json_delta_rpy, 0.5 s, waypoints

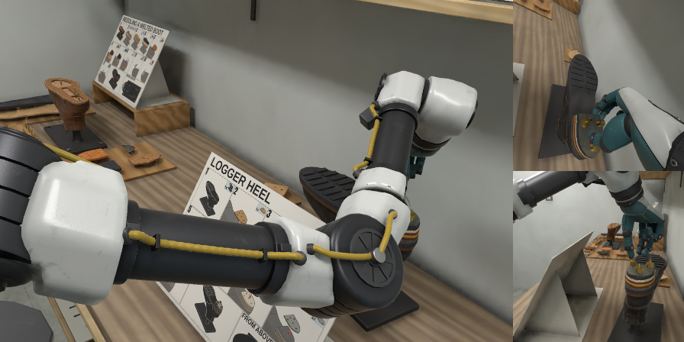R 491 -607 263, 0 0 -100, 100 8 0, 27, tips 15 25 124, 24 67 125, 6 68 125, -10 40 66, -22 39 59. Base. Camera -267 -396 658, 90 4 -44, 7 -100 4

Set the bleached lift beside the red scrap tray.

{"arm": {"position": {"x": -0.4, "y": -12.6, "z": 6.2}, "rotation": {"roll": 0.2, "pitch": -0.4, "yaw": -51.3}, "thumb": {"thumb_x": 0.1, "thumb_y": -0.7, "thumb_z": 0.0}, "index": {"index_x": 0.0, "index_y": 0.1, "index_z": -0.2}, "middle": {"middle_x": 0.0, "middle_y": -0.1, "middle_z": 0.0}, "ring": {"ring_x": -0.1, "ring_y": 0.6, "ring_z": -0.9}, "little": {"little_x": 0.2, "little_y": 0.0, "little_z": 0.0}}}
